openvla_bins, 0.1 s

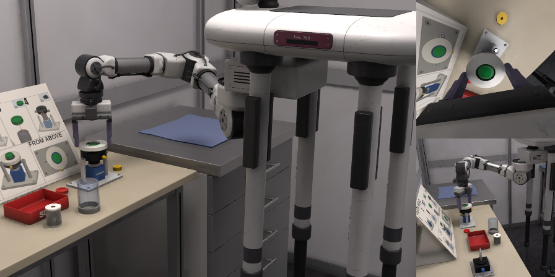R -338 11 1783, -1 96 27, 99 -4 16, 82. Base. Camera 644, 0 -96 -29

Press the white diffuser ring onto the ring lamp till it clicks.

128 130 129 128 128 128 163 128 128 128
